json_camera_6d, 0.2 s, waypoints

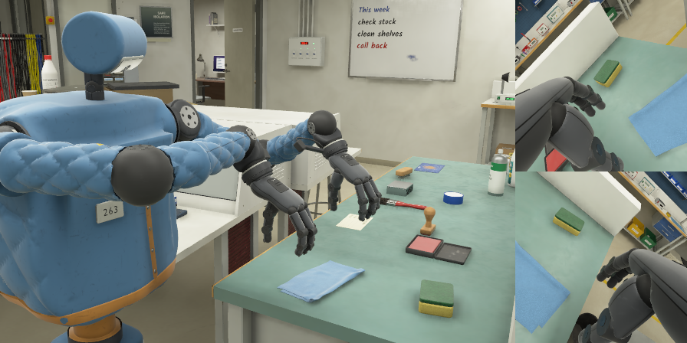R 60 140 1031, 0 97 24, 84 13 -52, 73, tips 17 2 124, 28 91 125, 6 92 124, -17 91 121. L 220 92 1224, 0 97 25, -70 -18 69, 73, tips 17 -2 124, 28 -91 125, 6 -92 124, -17 -91 121. Camera 1388, 0 -97 -25
{"right": {"position": [0.060, 0.140, 1.031], "rotation": [0.536, -0.205, 0.819, 0.844, 0.134, -0.519], "gripper": 0.073, "thumb": [0.017, 0.002, 0.124], "index": [0.028, 0.091, 0.125], "middle": [0.006, 0.092, 0.124], "ring": [-0.017, 0.091, 0.121]}, "left": {"position": [0.220, 0.092, 1.224], "rotation": [-0.712, 0.170, -0.681, -0.702, -0.177, 0.690], "gripper": 0.073, "thumb": [0.017, -0.002, 0.124], "index": [0.028, -0.091, 0.125], "middle": [0.006, -0.092, 0.124], "ring": [-0.017, -0.091, 0.121]}}

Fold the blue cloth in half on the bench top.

{"done": true}
